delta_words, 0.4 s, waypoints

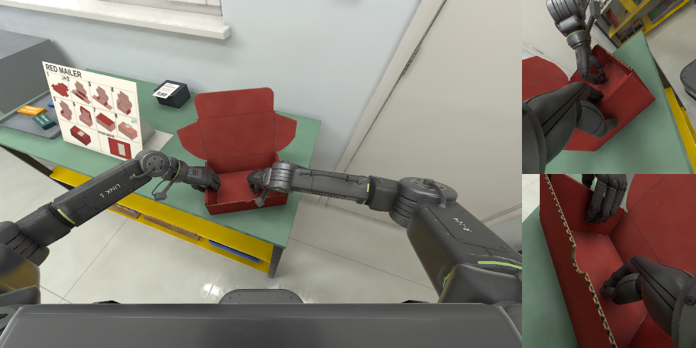R -18 588 347, 0 100 0, -67 0 74, 0, tips 12 42 102, 18 38 104, 6 41 104, -11 42 102, -23 44 92. L -173 559 333, 6 99 10, -99 7 -14, 12, tips 13 -31 103, 17 -56 105, 4 -56 105, -10 -56 102, -23 -54 92. Base. Head 0 54. Camera 1362, 0 81 58, 100 0 0

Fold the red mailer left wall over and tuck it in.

R right 3 down 7 away 1 tipaway 0t505527482i498484491m498491495r500501500l500500500 L left 7 tipaway 0 close 12t504474486i500518494m500510497r500504499l500502499 E500500
